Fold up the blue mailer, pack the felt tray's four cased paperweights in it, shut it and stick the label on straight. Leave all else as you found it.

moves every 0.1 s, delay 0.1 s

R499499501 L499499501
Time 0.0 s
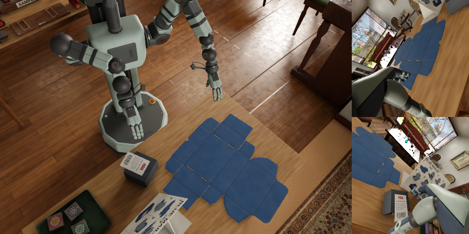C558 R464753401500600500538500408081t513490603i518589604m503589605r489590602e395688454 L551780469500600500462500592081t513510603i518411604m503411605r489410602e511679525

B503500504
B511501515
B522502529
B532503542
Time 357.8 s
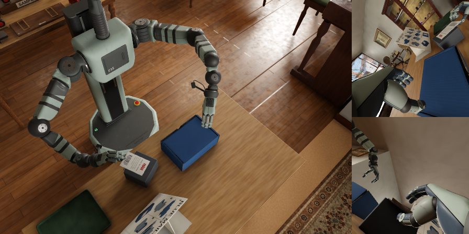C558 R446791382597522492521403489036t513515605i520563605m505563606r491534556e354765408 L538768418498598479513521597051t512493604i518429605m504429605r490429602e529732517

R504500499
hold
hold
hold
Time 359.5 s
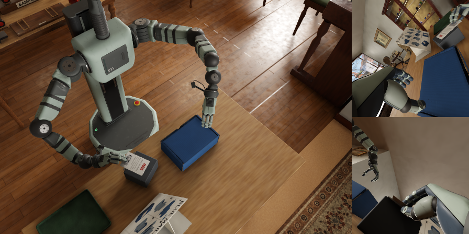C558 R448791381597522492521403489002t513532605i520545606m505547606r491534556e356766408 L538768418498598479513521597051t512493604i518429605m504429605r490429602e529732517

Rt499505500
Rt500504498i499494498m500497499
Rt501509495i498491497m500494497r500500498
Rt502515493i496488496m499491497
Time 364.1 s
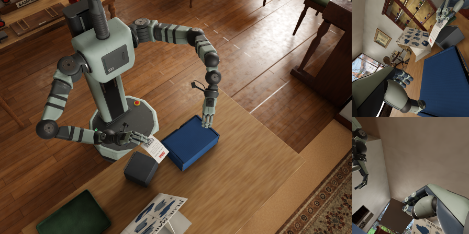C558 R475769393594519472514403481000t512535604i521541605m504545604r491536547e364763405 L538768418498598479513521597051t512493604i518429605m504429605r490429602e529732517

R525501514501504499500
R526502514501504499500
R527502514502505499500
R527502515502505499500
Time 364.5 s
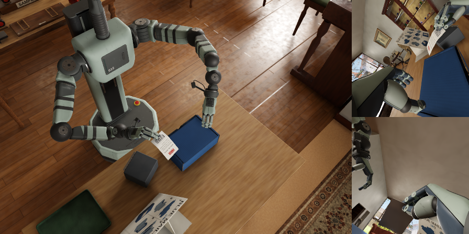C558 R486770398592518466511403478000t512535604i521541605m504545604r491536547e378768404 L538768418498598479513521597051t512493604i518429605m504429605r490429602e529732517

R527503515501504499500e533517509
R527504515501504500500
R526504514501504500500e530518514 L499499501
R525504514501504499500e527521517
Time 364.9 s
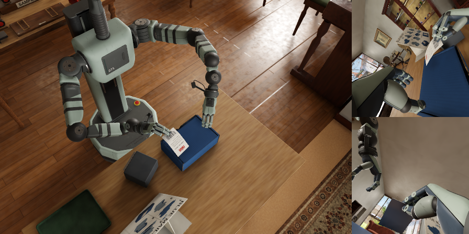C558 R498771404590518461509404475000t512535604i521541605m504545604r491536547e392775408 L538768419498598479513521597051t512493604i518429605m504429605r490429602e529732517

R524505513501503499500
R522505512501503499500
R519504510501503500500
R515503508501502500500
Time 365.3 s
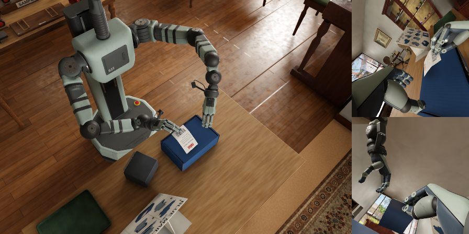C558 R509774409588518457506404473000t512535604i521541605m504545604r491536547e404782415 L538768419498598479513521597051t512493604i518429605m504429605r490429602e529732517

R511502506501502499500
R505501504
R501500502500500500500
hold
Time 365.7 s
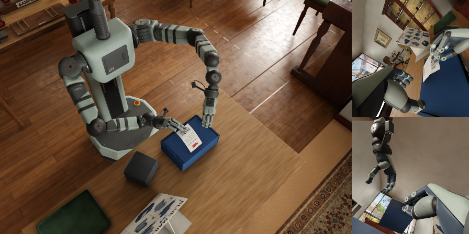C558 R513775411587518455505404472000t512535604i521541605m504545604r491536547e411784419 L538768419498598479513521597051t512493604i518429605m504429605r490429602e529732517

Rt503514494i496490496
hold
hold
R497501500501501499500e499507504 L497500497501505497500t500496500i500503500m500503500r500503500
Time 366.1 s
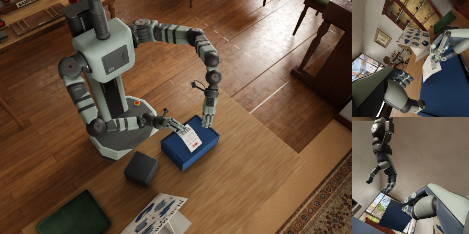C558 R513775411588518455506404472000t512534604i522539605m505545605r491536547e410784419 L538768419498598479513521597051t512493604i518429605m504429605r490429602e529732517

R496503500501502498500 L495500493501509494500t501494500m500501500
R497505500501502498500e499511508 L494500490500510493500t501480497i500511499m500505499
R498504499 L494500489499510493500t500499500i500501500m500502500
R498506500e498509507 L494501489500510492500
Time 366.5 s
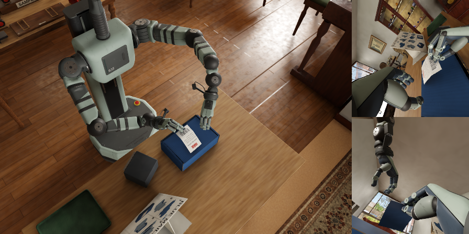C558 R513777411587517453503404471000t512534604i522539605m505545605r491536547e410787421 L537768415503598479527519594034t513481604i518436605m504432604r490432602e527730513

R498505501501500500500 L493502489500510492500
R497506502502500501500e496508505 L492503488500511492500
R497504503503500502500 L491503487500511492500
R497504503504500503500 L490504486499512491500t500501500
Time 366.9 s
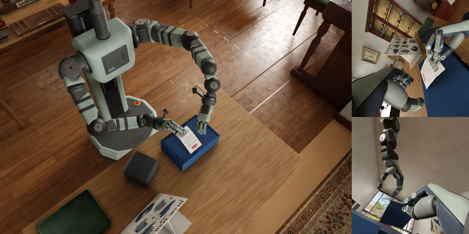C558 R512779411587519454504405469000t512534604i522539605m505545605r491536547e409790423 L535769410511597478544515589043t512488604i518433605m504432605r490432602e522728506

R497504502504500504500t505515494i495492496m500493496 L489505485499512491500
R497505502504500504500 L488508485500511492500
R497504502504500504500 L487510485500510492500
R498503502504500503500 L487514486500509493500
